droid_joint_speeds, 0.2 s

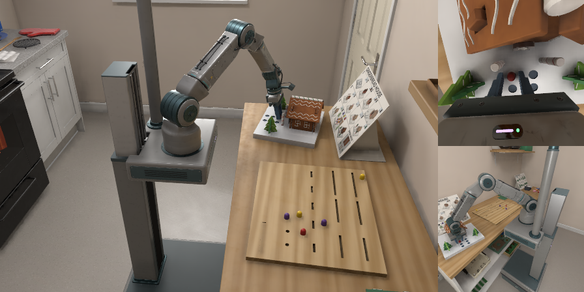R joints -52 53 5 87 -27 38 90, 444 465 40, 23 -5 -97, -23 -97 0, 32. Torso joints 603. Base. Camera 359 -1272 984, -10 83 -55, 99 11 -1

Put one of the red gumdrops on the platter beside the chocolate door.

[0.02, -0.11, 0.02, 0.03, 0.03, 0.08, -0.04, 0.71, 0.000, 0.000, 0.000, 0.00]
